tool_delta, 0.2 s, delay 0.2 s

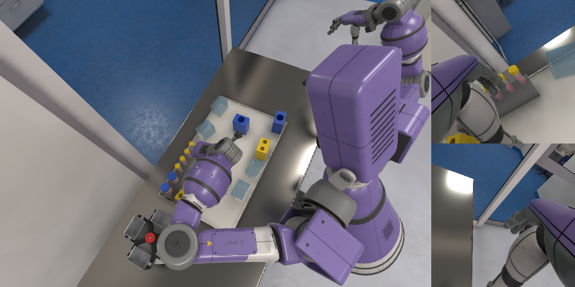R 410 748 748, 0 100 0, -56 0 83, 96, tips 15 -12 123, 21 106 124, 4 106 125, -12 107 122. L -122 868 333, 0 100 0, 89 0 -46, 79, tips 15 0 124, 24 -94 126, 6 -93 125, -10 -40 65. Base. Camera 1030, -10 91 41, 99 11 0

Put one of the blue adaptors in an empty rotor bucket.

R500500499500500500500t500500500i500500500m500500500r500500500 L617514503500500500499t500500500i500501500m500500500r500500500
